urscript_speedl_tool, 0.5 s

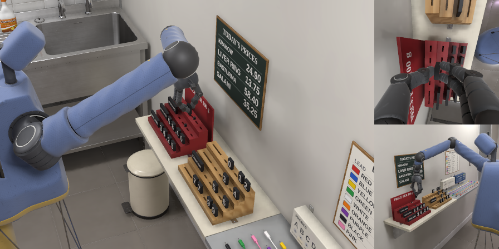R 18 1235 1893, 12 99 4, -92 13 -38, 7, tips 0 -14 176, 15 16 178, -15 16 177. Base. Camera 1449, 0 58 82, 100 -1 0

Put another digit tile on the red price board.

speedl(in_tool([-0.183, 0.022, 0.071, -0.07, 0.00, -0.01]), a=5)
rq_move(255)
set_thumb([0.000, 0.000, 0.000])
set_index([0.000, 0.000, 0.000])
set_middle([0.000, 0.000, 0.000])
set_base([0.000, 0.000, 0.000])
